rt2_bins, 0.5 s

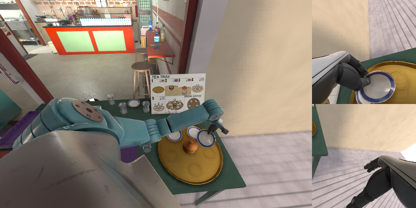R 383 -277 211, 0 0 -100, 100 0 0, 96, tips 15 -12 123, 21 106 124, 4 106 125. L 548 172 130, -14 0 -99, -99 3 14, 0, tips 15 -40 123, 21 -53 123, 4 -53 124. Base. Head 52 42. Camera 85 66 673, 46 59 -67, 79 -62 0

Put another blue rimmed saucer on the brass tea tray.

0 128 128 128 128 128 128 0 128 128 128 128 128 128 128 128 128 116 97 107 128 128 128 255 127 126 129 128 129 128 128 130 128 128 128 128 128 128
